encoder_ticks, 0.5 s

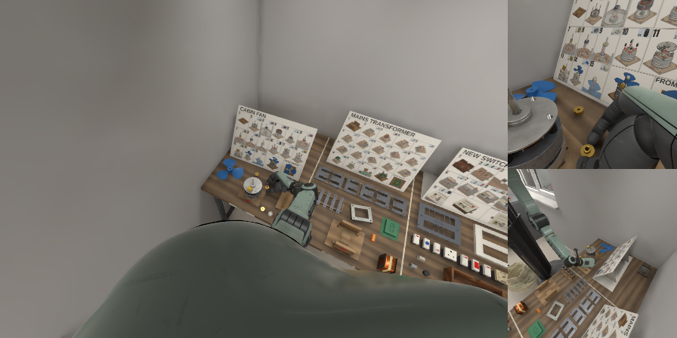R joints 48 28 28 62 -57 -56, 566 -248 22, 16 59 -79, 96 -26 0, 9, tips 21 37 148, 21 77 149, 8 53 79, -14 50 70. Torso joints 834. Base. Head -17 57. Camera 96 -21 1001, 52 -16 -84, -30 -95 0
2599,2370,2372,2753,1399,1407,9,21,37,148,21,77,149,8,53,79,-14,50,70,834,0,0,2048,1851,2700

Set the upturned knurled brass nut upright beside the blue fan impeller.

2599,2373,2363,2755,1402,1402,0,19,42,149,21,73,150,7,53,89,-14,48,80,834,0,0,2048,1850,2700
